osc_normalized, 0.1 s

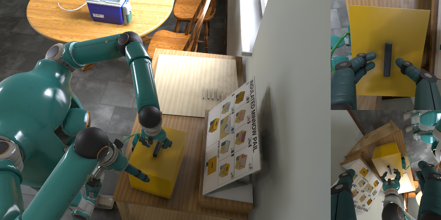R 404 -206 1223, 11 29 -95, -94 35 0, 126, tips 0 -75 146, 12 74 147, -12 74 147. L 457 3 1034, 3 20 -98, 99 -15 0, 41, tips 0 29 145, 12 -28 146, -12 -30 147. Base. Camera 582 -563 1942, -10 63 -77, 99 16 0

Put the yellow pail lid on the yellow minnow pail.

[0.000, 0.000, 0.000, 0.000, 0.000, 0.000, -1.00, 0.000, 0.000, 0.000, 0.000, 0.000, 0.000, 0.000, 0.000, 0.000, -0.001, 0.017, 0.074, 0.000, 0.000, 0.000, 0.37, 0.000, 0.000, 0.000, 0.000, 0.000, 0.000, 0.000, 0.000, 0.000, 0.000, 0.000, 0.000]
